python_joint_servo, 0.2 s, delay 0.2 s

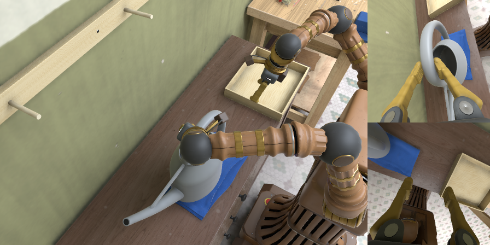R joints 128 12 89 90 115 93 -109, 414 13 258, 21 3 -98, 12 -99 -1, 70. L joints 164 8 -32 80 -134 87 50, 476 336 341, 33 -61 -72, -93 -8 -35, 21. Torso joints 247. Camera 237 814 1106, 30 -51 -80, -85 -53 2
right.servo_j([2.239, 0.215, 1.558, 1.567, 2.008, 1.619, -1.894])
right.gripper.move(0.070)
left.servo_j([2.854, 0.147, -0.553, 1.389, -2.341, 1.518, 0.874])
left.gripper.move(0.021)
torso.move(0.247)

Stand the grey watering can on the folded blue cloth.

right.servo_j([2.240, 0.218, 1.559, 1.570, 2.008, 1.618, -1.892])
left.servo_j([2.879, 0.032, -0.503, 1.540, -2.286, 1.542, 0.742])
left.gripper.move(0.000)
